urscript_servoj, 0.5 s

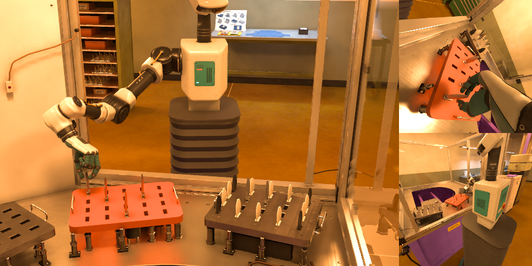R joints 53 34 57 62 -101 -95, 574 -429 168, 30 -4 -95, 14 99 0, 16, tips 15 30 124, 24 62 126, 7 62 125, -10 40 66, -21 39 59. Torso joints 460. Base. Camera 2081 -80 879, -94 2 -35, 3 100 0
servoj([0.9171, 0.5950, 0.9969, 1.0883, -1.7657, -1.6549])
rq_move(211)
set_thumb([0.015, 0.030, 0.124])
set_index([0.024, 0.062, 0.126])
set_middle([0.007, 0.062, 0.125])
set_ring([-0.010, 0.040, 0.066])
set_little([-0.021, 0.039, 0.059])
set_torso([0.460])
set_base([0.000, 0.000, 0.0000])

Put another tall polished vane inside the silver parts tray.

servoj([0.8827, 0.5768, 0.9398, 1.0676, -1.7024, -1.7219])
rq_move(255)
set_thumb([0.015, 0.037, 0.124])
set_index([0.024, 0.050, 0.126])
set_middle([0.007, 0.052, 0.125])
set_ring([-0.010, 0.041, 0.066])
set_base([0.000, 0.000, -0.0005])
